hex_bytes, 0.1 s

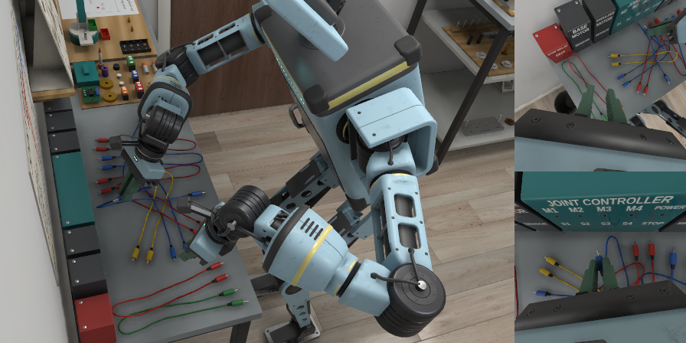R -186 1040 878, -40 87 -27, -55 0 83, 11. L -20 929 652, -45 87 19, 39 0 92, 23. Base. Camera 1110, 9 72 69, 99 -13 0

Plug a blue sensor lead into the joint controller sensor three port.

80F8058867AB81A88BFF4800800800800800800CAD800800800
